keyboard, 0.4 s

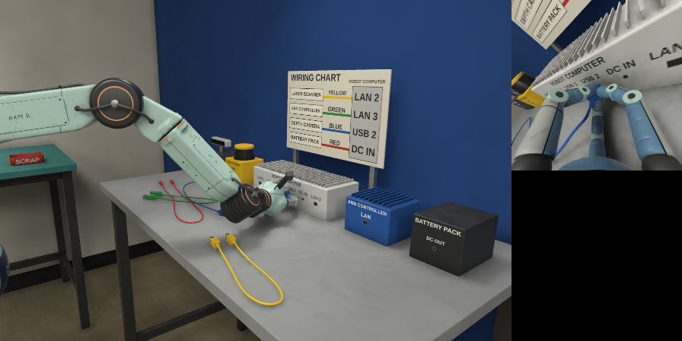R 92 339 1057, 51 20 84, 24 90 -35, 5, tips 0 -10 145, 5 5 144, -11 8 145. Base. Camera 381, 0 24 97, 100 0 0

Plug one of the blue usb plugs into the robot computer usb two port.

> d2 w1 z3 index 2 -1 1
